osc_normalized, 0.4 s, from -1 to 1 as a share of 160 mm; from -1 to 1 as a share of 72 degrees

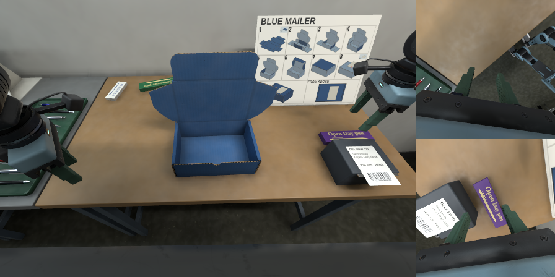R 528 -443 963, 0 2 -100, 98 -18 0, 65. L 363 292 983, 0 0 -100, -82 -57 0, 44. Base. Head -1 52. Camera 183 -1 1317, 61 -1 -79, -1 -100 0

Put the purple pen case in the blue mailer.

[0.040, -0.244, -0.002, -0.004, -0.002, 0.140, -0.18, -0.085, 0.163, 0.019, -0.001, 0.000, -0.099, 0.20, 0.000, 0.000, 0.000, 0.000, 0.000]
